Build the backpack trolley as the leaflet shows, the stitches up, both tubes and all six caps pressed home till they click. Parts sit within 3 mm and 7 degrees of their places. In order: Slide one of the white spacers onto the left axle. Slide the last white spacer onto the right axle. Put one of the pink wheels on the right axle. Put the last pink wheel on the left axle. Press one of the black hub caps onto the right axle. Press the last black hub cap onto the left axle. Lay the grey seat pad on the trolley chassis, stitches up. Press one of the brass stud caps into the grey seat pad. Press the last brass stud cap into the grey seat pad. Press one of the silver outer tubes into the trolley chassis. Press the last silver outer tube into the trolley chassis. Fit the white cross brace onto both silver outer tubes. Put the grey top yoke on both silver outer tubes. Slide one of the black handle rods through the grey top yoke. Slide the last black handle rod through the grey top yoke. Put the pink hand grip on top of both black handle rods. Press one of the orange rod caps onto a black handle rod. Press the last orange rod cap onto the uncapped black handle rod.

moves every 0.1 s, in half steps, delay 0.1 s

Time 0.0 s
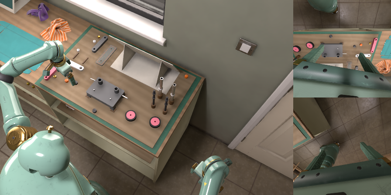C561 R562792307500600501570500429110e532754244 L401782434501600501429500570110e337756417

hold
L505506498
L515518496
L533540495e515504507
R498498499 L550560492
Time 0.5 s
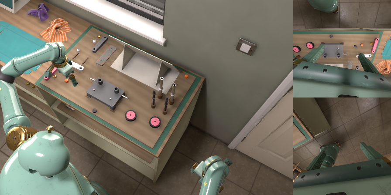C561 R562792307500600501570500429110e532754244 L405786433500600500429500570110e338757418

L553562491
L546556490
L534542494
L521528497
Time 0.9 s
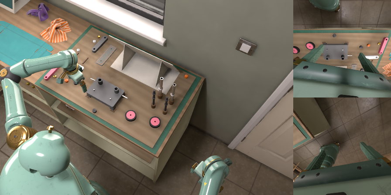C561 R562792307500600501570500429110e532754244 L414797432500600500429500570110e343759420

L512514499
hold
hold
hold
hold
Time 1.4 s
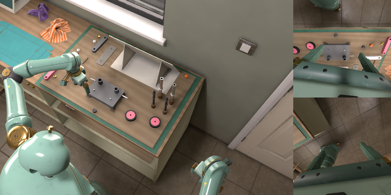C561 R562792307500600501570500429110e532754244 L416800431501600501429500570110e345760421

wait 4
B502501500
B505503500
B509505499
B512507499
B515509498
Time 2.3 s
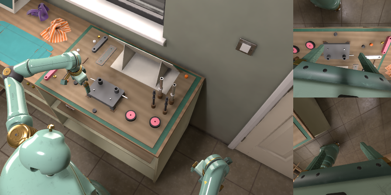C561 R563792310500600501570500429110e533754248 L417800434501600501429500570110e347760425

B518510498
B521512498
B523513498
B525514498
